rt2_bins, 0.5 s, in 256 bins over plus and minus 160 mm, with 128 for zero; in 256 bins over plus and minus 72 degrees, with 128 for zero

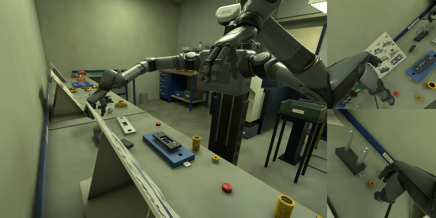R 711 -338 933, 1 1 -100, 99 11 1, 40, tips 17 19 123, 26 75 124, 6 75 124, -13 40 67. L 558 252 1183, 0 1 -100, -97 25 0, 96, tips 17 13 122, 29 -106 123, 6 -107 125, -18 -107 121. Base. Camera 998 480 1232, -65 -69 -31, -73 68 2

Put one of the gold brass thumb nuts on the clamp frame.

0 140 140 94 128 128 128 149 128 128 128 128 128 128 128 128 128 128 128 128 128 128 128 128 128 128 0 128 128 128 128 128 128 128 128 128 128 128 128 128 128 128
